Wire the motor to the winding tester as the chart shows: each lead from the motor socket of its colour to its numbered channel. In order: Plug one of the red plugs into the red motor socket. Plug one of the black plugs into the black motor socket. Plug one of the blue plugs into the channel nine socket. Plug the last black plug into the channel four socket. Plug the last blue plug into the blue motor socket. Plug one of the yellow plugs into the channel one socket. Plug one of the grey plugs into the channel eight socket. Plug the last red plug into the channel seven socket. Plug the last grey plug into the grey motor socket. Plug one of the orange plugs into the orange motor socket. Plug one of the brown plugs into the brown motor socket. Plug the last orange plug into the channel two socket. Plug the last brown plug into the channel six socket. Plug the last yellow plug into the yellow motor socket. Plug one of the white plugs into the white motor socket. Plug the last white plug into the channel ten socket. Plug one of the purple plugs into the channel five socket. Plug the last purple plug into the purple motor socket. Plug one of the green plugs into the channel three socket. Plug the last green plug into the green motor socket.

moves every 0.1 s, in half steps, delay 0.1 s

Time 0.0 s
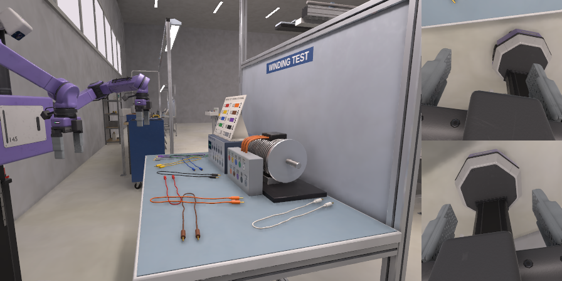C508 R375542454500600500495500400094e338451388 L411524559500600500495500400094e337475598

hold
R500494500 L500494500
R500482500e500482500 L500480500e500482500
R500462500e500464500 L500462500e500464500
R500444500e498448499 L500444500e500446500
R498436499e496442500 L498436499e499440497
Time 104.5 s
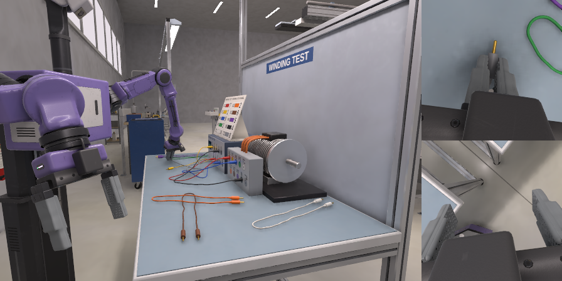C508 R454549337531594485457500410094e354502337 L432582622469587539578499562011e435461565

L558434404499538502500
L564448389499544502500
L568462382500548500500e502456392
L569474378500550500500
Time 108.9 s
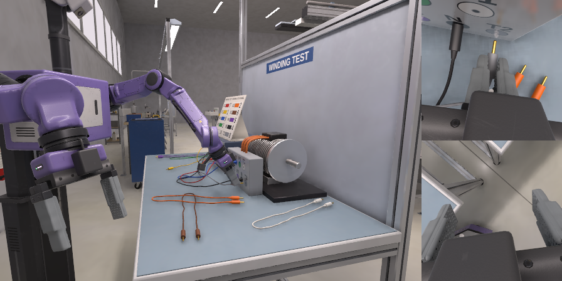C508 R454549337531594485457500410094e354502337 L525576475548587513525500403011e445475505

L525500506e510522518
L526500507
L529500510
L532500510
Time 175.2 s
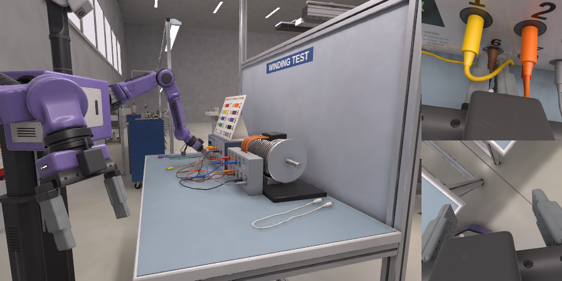C508 R455549338531594486458500409094e355501337 L498575599572567518525500403020e440463558

hold
R497500501 L489490496
R495498501 L467472489
L442450484
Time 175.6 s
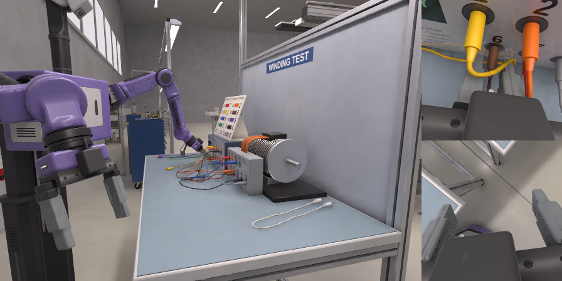C508 R455549338531594486458500409094e355502337 L497575599572567518525499403022e439462558

L424436480
L424424480
L433414483
L449416488
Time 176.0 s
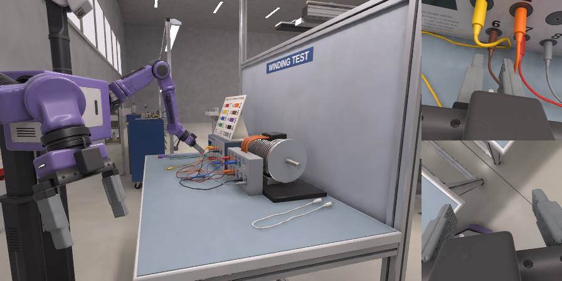C508 R454548338531594486458500409094e354503337 L486565595572567518525500403022e434452555

L466428491
L480450495
hold
L497490501
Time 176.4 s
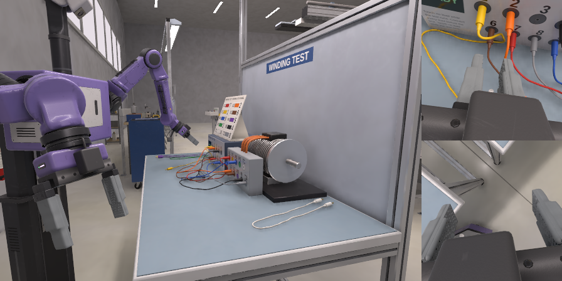C508 R454549338531594486458500409094e354503337 L479553594572567518525500403022e426440551

hold
hold
hold
B500500501
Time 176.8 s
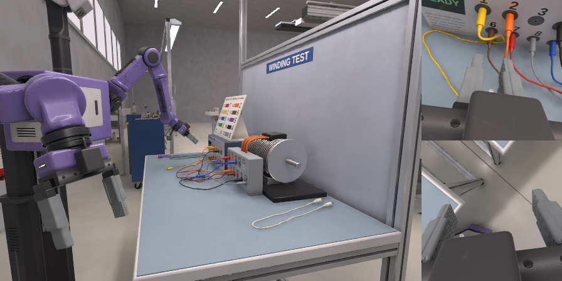C508 R454549338531594486458500409094e354503337 L479552594572567518525500403022e425439551

B503500507
B508500519
R503500502 L501500503 B515500533
B521501545
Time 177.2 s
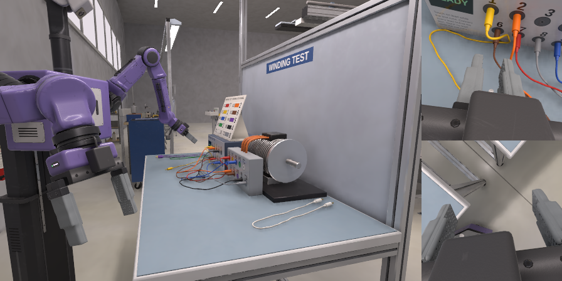C508 R460548341532594487461500408094e358503337 L476551597571567521528500404022e425439552

R507502504 L502504504 B526501556
B529502566
L498502503 B532502573
R501498503 B535503577
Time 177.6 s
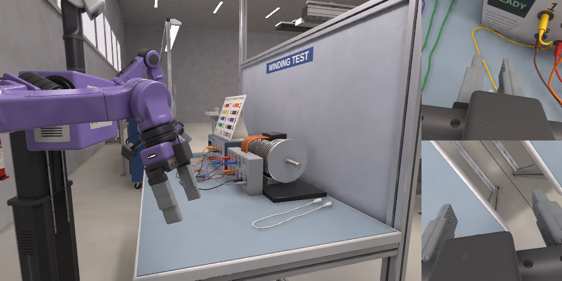C508 R493549361533594492477500403094e389502339 L464552616567567533544500410022e421439562

B536503578
B536503578
B535502574
B532502569
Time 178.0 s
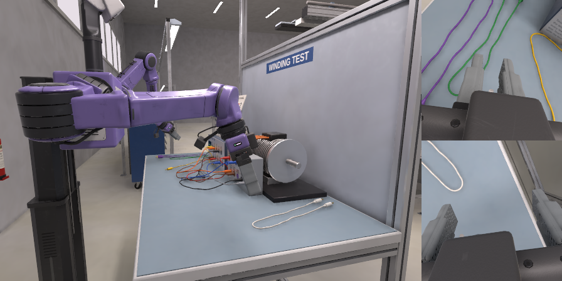C508 R530549395534594500500500400094e434502350 L444552637558567547563500423022e414439575

B529502563
L498498499 B524502555
R497498498 B519501542
L501498498 B513501528
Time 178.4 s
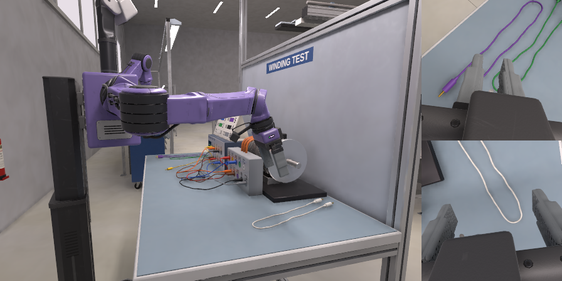C508 R552549427533594506517500401094e468502367 L424552650548567556576499435022e406439584

B508501515
R497500493 L502496497
hold
hold
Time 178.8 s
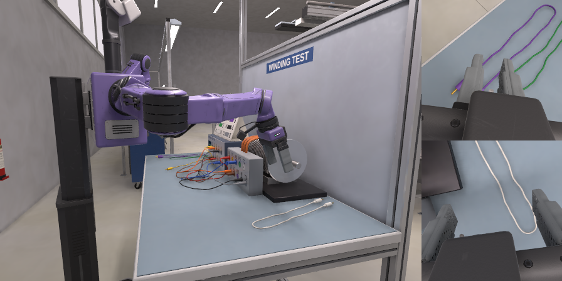C508 R556549434533594507521500402094e477502373 L421552653546567558578500438022e403439586

hold
L500502500
hold
hold
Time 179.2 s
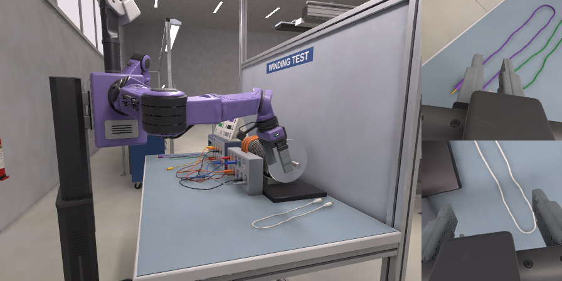C508 R556549434533594507521500402094e476503372 L421552653546567558578500438022e404439586

hold
B500500500
L502502501501502503500
L503504502502506508500e501500498
L506508501506512517500e503500499
L510512499510518530500e504500498
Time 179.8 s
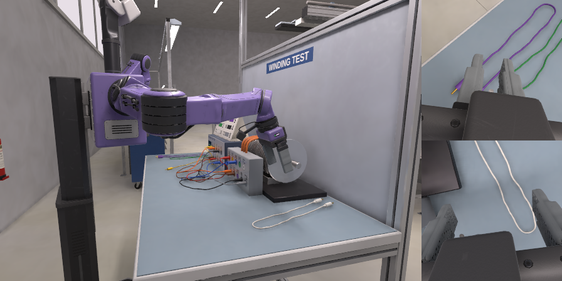C508 R556549434533594507521500402094e476503372 L421552653546568558578501437022e404439586

L514518499512526542500e508500495
L518522497513536552500e510500495
L523526493512544561500e511500493
L526528483510554569500e512500491
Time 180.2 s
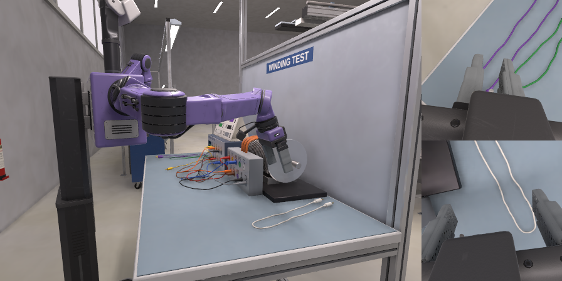C508 R556549434533594507521500402094e476503372 L423555653539573556566520428022e405439585

L532530475505562573500e515500490
L534528462500572577500e515500490
L540526449494582580500e516500489
L543524432485590580500e516500489
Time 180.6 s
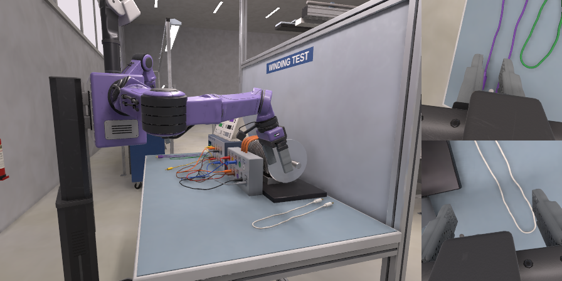C508 R556549434533594507521500402094e476503372 L428559649525584549525543413022e407439584

L548518417476600574500e516500489
L548510401468606569500e516500489
L550502385458614561500e516500489
L550494374451620555500e516502489
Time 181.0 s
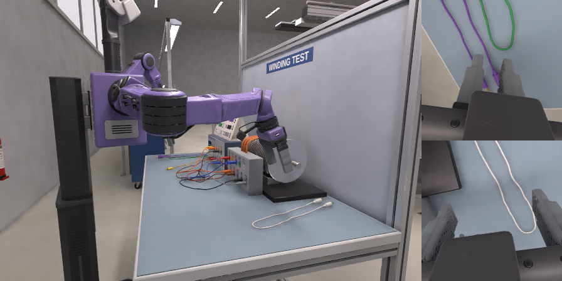C508 R556549434533594507521500402094e476503372 L436563637506595530459530414022e410439582

L552484368445622544500e516502489
L549474364440622534500e513502489
L544464365436620525500e512502491
L539456369434616516500e512502491
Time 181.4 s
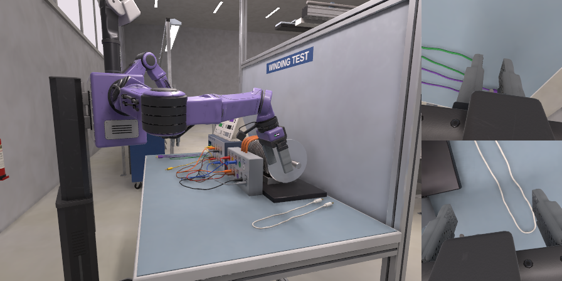C508 R556549434533594507521500402094e476503372 L444561615489599503409491459022e413439579

L534452378435608508500e511502493
L526450390438598502500e510502492
L520452405443586498500e509502493
L515456420449574495500e508502495
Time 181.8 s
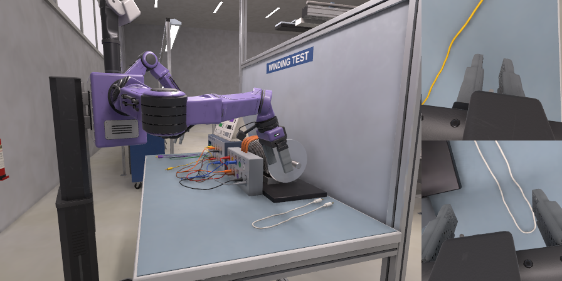C508 R556549434533594507521500402094e476503372 L450554594476594478405482527022e415439577

L511462439459560494500e507502497
L508472456468544495500e504502498
L503482472479528497500e503502499
L502490485
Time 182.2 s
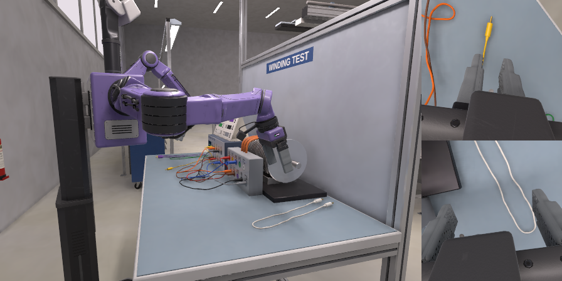C508 R556549434533594507521500402094e476503372 L453547583467588466423496564022e417439576

hold
hold
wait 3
L499500502
hold
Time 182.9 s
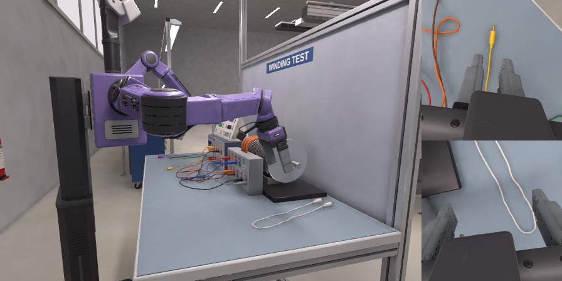C508 R556549434533594507521500402094e476503372 L453546581466587463427500568022e417440576

hold
L496528500
L495558497
L491590495
L491606492
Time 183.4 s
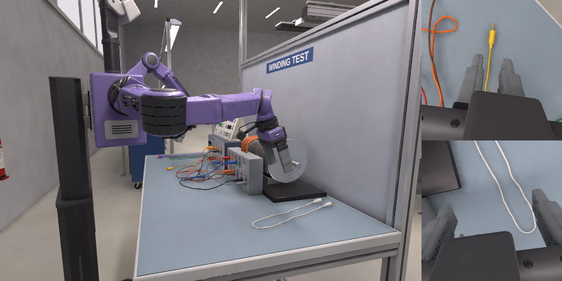C508 R556549434533594507521500402094e476503372 L452551581466587463427500568022e418441577

L488608488500502500500e544556517
L483598485e539550512
L484576484
L485554486
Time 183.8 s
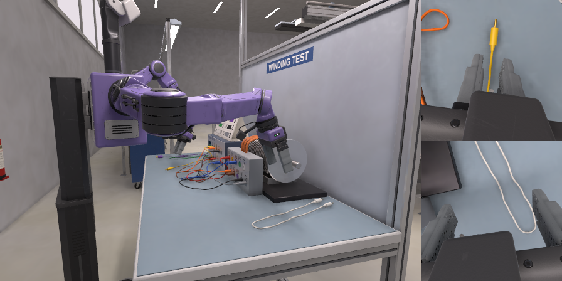C508 R556549434533594507521500402094e476503372 L450568579465586463427500569022e425451581

L490530489
hold
hold
hold
